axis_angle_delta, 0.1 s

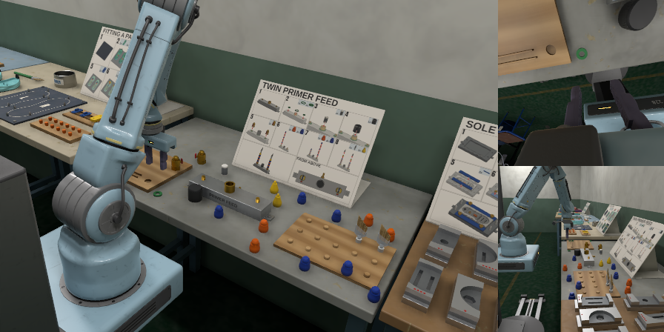R 384 184 118, 0 0 -100, 2 -100 0, 40. Base. Camera -342 -562 662, 76 45 -47, 54 -84 7

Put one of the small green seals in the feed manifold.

position: 0.0 -0.1 -0.5; rotation: 0.00 0.00 1.00 4.8
